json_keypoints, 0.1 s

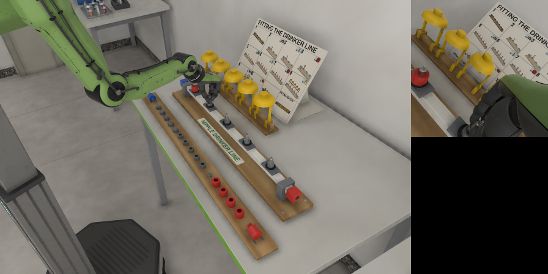R 562 -198 116, 5 0 -100, 99 -10 5, 2, tips 16 38 125, 24 56 126, 6 53 125, -10 43 56. Base. Camera -214 -915 786, 55 54 -63, 66 -75 -7
{"arm": {"points": [555.4, -197.5, 235.4, 550.9, -197.0, 114.9, 572.5, -199.1, 116.1], "thumb": [15.9, 37.7, 124.8], "index": [23.9, 55.9, 125.5], "middle": [6.1, 53.1, 124.9], "ring": [-9.9, 43.0, 55.8]}, "base": [0.0, 0.0, 0.000]}

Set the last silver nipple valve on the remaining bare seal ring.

{"arm": {"points": [555.3, -197.0, 230.2, 551.8, -197.3, 109.9, 571.7, -199.2, 111.0], "thumb": [15.1, 48.6, 121.4], "index": [22.3, 49.6, 123.3], "middle": [5.9, 47.8, 122.4], "ring": [-9.9, 43.1, 55.8]}}
